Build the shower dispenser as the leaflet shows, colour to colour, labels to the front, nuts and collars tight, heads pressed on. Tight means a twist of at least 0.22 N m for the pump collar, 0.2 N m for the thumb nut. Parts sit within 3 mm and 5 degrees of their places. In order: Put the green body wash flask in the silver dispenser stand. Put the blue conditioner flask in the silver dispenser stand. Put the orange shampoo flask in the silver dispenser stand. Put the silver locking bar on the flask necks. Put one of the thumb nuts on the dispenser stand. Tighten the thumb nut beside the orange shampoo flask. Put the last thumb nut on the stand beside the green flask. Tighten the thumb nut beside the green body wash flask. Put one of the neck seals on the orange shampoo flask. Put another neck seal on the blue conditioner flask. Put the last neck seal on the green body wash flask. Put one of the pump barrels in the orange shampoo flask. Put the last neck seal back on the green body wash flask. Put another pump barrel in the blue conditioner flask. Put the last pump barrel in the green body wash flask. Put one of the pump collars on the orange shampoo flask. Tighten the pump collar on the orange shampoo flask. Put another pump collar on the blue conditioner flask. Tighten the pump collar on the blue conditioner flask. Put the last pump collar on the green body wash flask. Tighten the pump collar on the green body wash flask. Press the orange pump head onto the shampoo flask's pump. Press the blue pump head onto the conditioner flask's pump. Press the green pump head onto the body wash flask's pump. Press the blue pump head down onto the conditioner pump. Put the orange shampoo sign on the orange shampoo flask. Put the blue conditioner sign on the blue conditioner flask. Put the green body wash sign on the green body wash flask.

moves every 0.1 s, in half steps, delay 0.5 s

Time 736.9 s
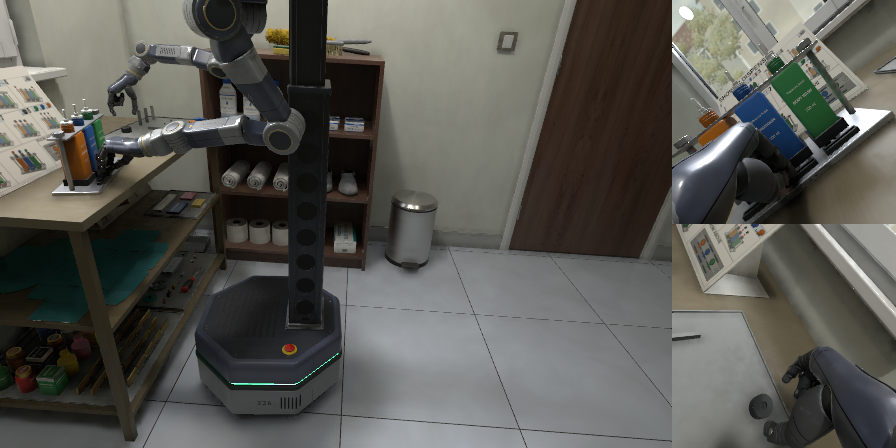C527 R300590647500600500415500448036t515512625i516583626m506543577r490540566l479539560e396541649 L341603527442582500582558500000t511452621i521452625m504447627r488453621l472451610e467565506

hold
Ri500501500
R502504498t500512501i500490501m500493500
R500520500t500518501i500483501m500487500
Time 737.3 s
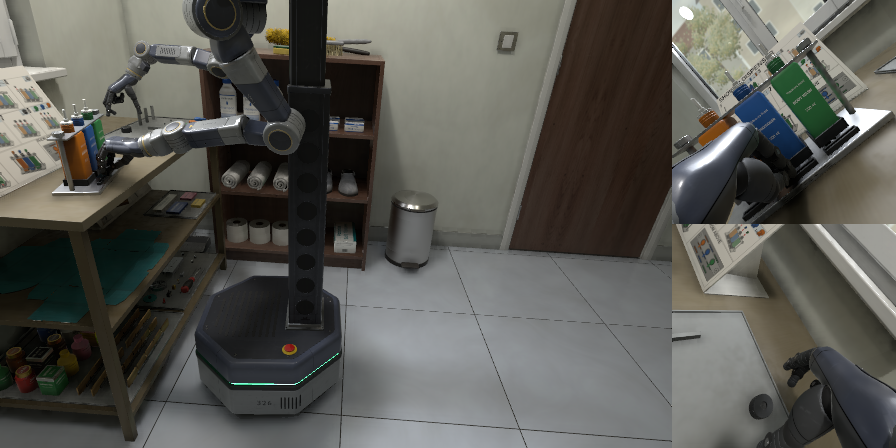C527 R300590647500600500415500448094t515490623i523603625m506595625r490540566l479539560e396541649 L341603527442582500582558500000t511452621i521452625m504447627r488453621l472451610e467565506

R500538500t500517501i500485501m500487500
R500548498t500514500i500488500m500488500
R500546498t500506500i500494500m500488500
R498534500t500505500i500495500m500489500
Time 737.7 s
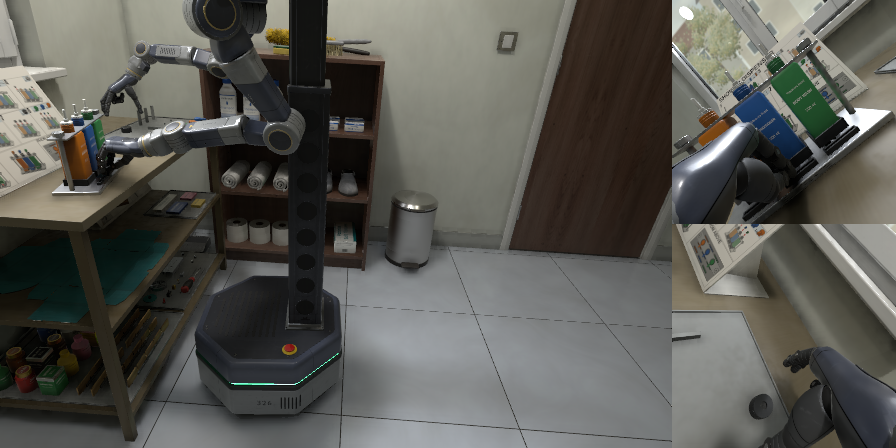C527 R300590647500600500415500448096t515488623i524606624m506606625r490540566l479539560e396541649 L341603527442582500582558500000t511452621i521452625m504447627r488453621l472451610e467565506

R500524500t500503500i500496500m500495500
R502518498i500498500m500501500
R502512498t501510500i500494500m500497500r500500498l500500499
R502504498t500502500i500499500m500499500r500501500l501500500
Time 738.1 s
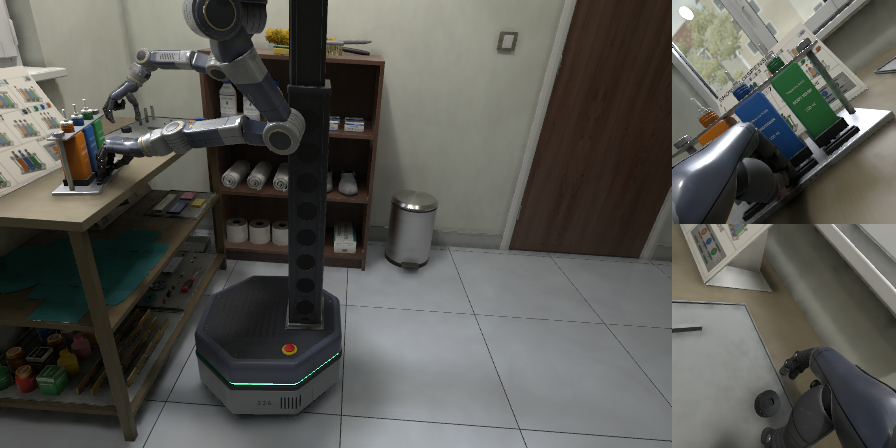C527 R299599647500600500415500448064t515509624i524586625m506590625r490540566l479539560e394544646 L341603527442582500582558500000t511452621i521452625m504447627r488453621l472451610e467565506

Rt500499500m500498500r500500501
Ri500501500r500500501l500500501
hold
hold
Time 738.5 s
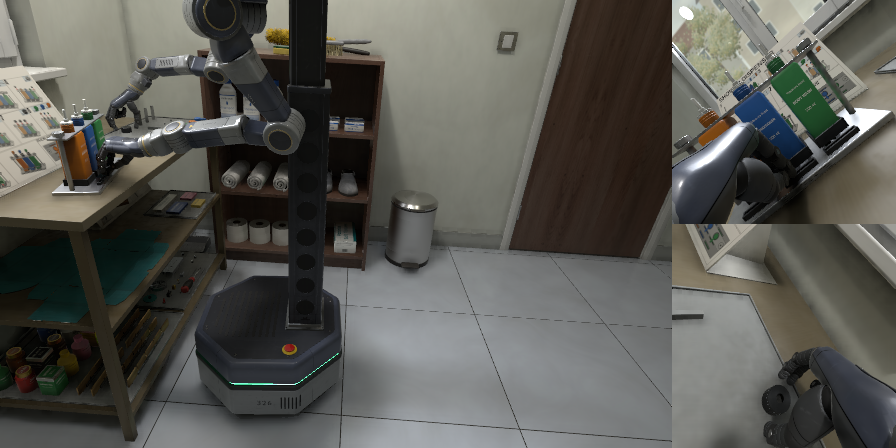C527 R299604647500600500415500448055t515512624i524582625m506583625r490540566l479539560e393545644 L341603527442582500582558500000t511452621i521452625m504447627r488453621l472451610e467565506

hold
hold
R500496498
hold
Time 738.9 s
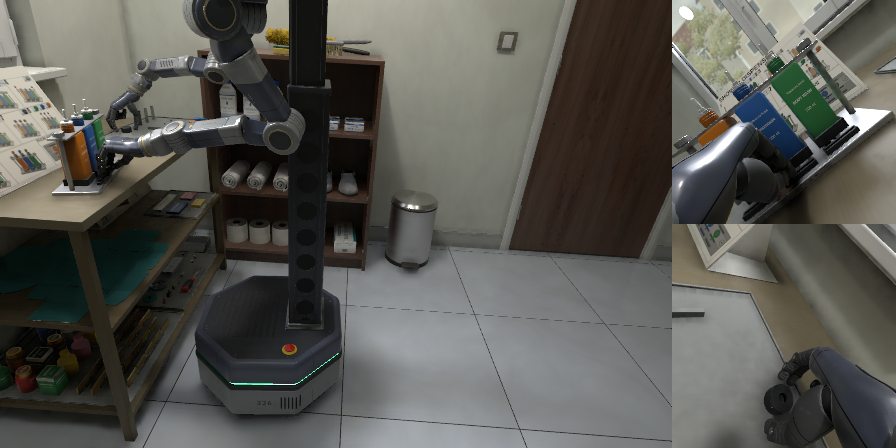C527 R299605647500600500415500448053t515513624i524581625m506581625r490540566l478539560e394545644 L341603527442582500582558500000t511452621i521452625m504447627r488453621l472451610e467565506

hold
Rt500502500i500498500m500498500
Rt500510500i500490500m500490500
Rt500512500i500488500m500488500
Rt500504500i500496500m500495500
Rt501510499i500496499m500496499r500500498l501500499
Rt500502500i500497500m500497500r500500499
Rt500502500
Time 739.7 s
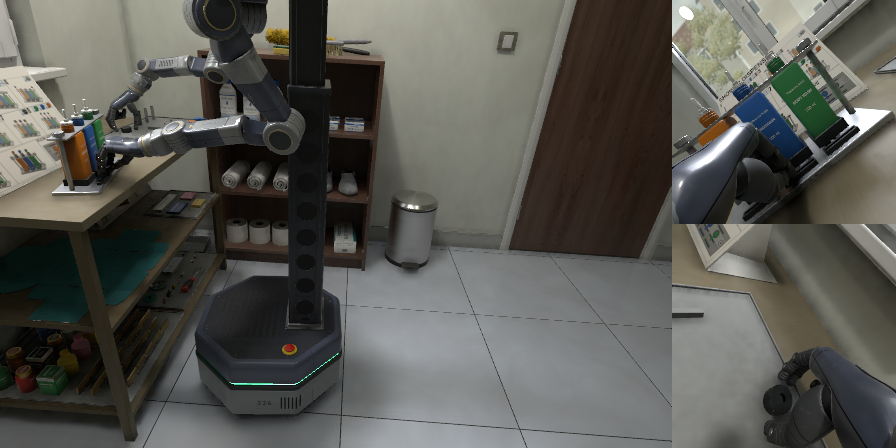C527 R299604647500600500415500448051t515514624i524580625m506580625r490540566l478539560e393545644 L341603527442582500582558500000t511452621i521452625m504447627r488453621l472451610e467565506

Rt500507498i499496499m500496499
Rt502521494i499491497m500492496r500501498l500500498
Rt503528490i498488496m500489495r500500497
Rt503525492l501500497
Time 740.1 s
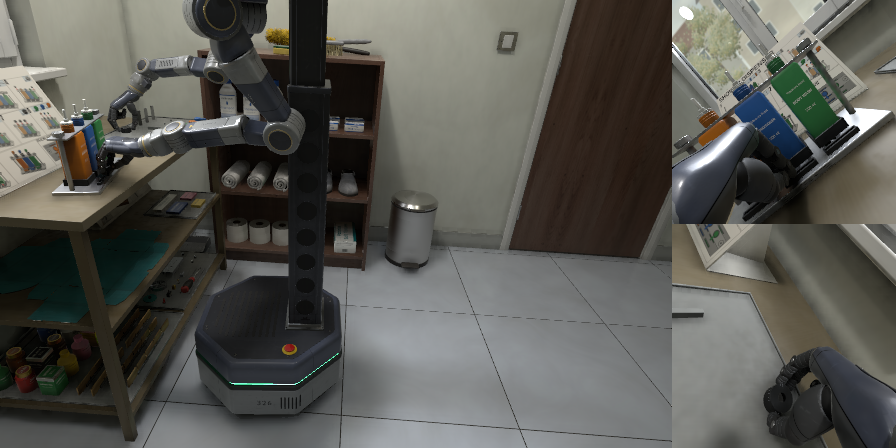C527 R299604647500600500415500448032t515524624i524571625m506571625r490540565l479539560e393545644 L341603527442582500582558500000t511452621i521452625m504447627r488453621l472451610e467565506

Rt503525492i498487497m499488496r500500497
Rr500500497l501501497
Rt502524493
Rt502521494i499488497m500490497r500500497l500500498
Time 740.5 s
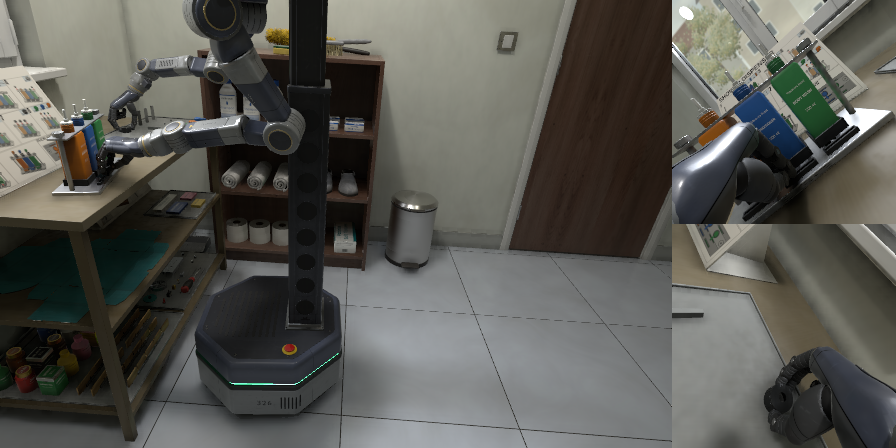C527 R299604647500600500415500448028t515526623i524569625m506569624r490541564l479539558e393545644 L341603527442582500582558500000t511452621i521452625m504447627r488453621l472451610e467565506

Rt502518495i499490498m501491498l500500498
R504484496t501516496i499491498m501492498r500501497e505494510
R503464490500498500500t501515496i499492498m500493498l500501498e510490515
R507452473500490500500t501513497i499493498e507492513
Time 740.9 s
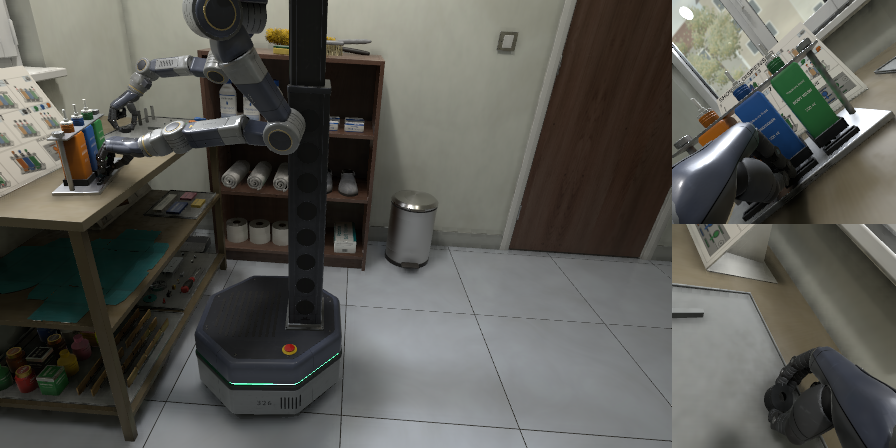C527 R299605647500600500415500448028t515526624i523569625m505569624r490540560l479540554e393545644 L341603527442582500582558500000t511452621i521452625m504447627r488453621l472451610e467565506

R513450450500480500500m500494498r500501499l500501499e507494507
R517450430500472500500t502513497l500501499e504496504
R521452413500466500500t502514497r499501499e498498500
R522452407500464500500m500493498r499501499e492496499
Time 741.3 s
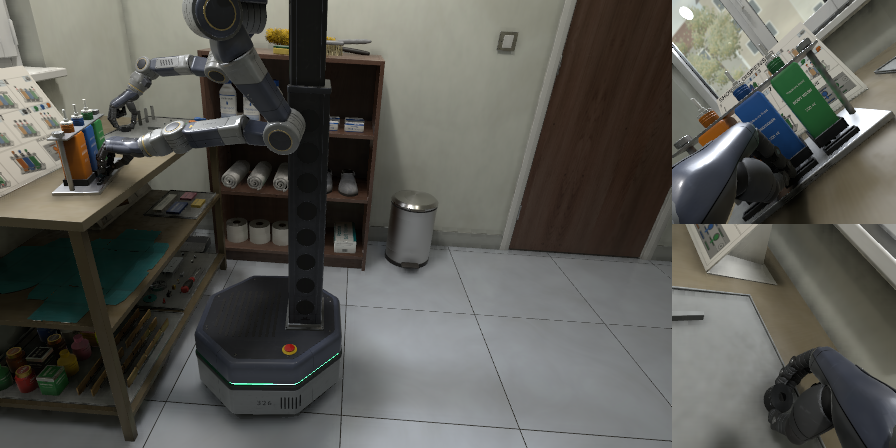C527 R299601646500600500415500447028t515525624i524569625m506569625r490541557l479540552e394544646 L341603527442582500582558500000t511452621i521452625m504447627r488453621l472451610e467566506

R520452407500462498500e485492496
R520452407500462498500e477488494
R519452410498464500500e475486493
R521454409498464500500e471486491
